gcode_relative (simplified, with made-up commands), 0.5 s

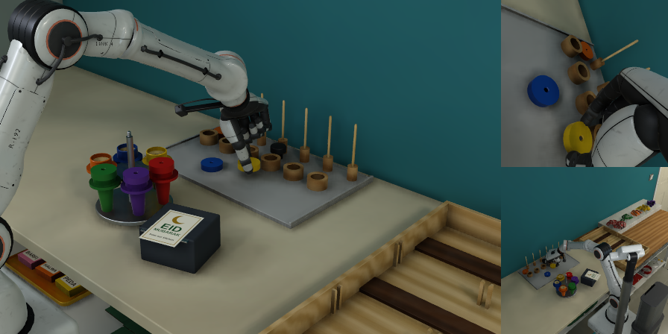R 759 33 50, 19 -18 -97, 72 69 1, 27, tips 21 33 176, 21 101 178, 9 62 95, -14 58 84, -30 58 76. Base. Camera -351 -1011 779, 66 61 -44, 68 -73 0

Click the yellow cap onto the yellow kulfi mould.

G91 G1 X-0.4 Y-0.3 Z7.9 A0.0 B0.0 C0.0 S12.4
M100 (middle) 0.0 1.1 -4.0
M100 (ring) -0.8 2.2 -2.7
M100 (little) -0.7 1.4 -2.7
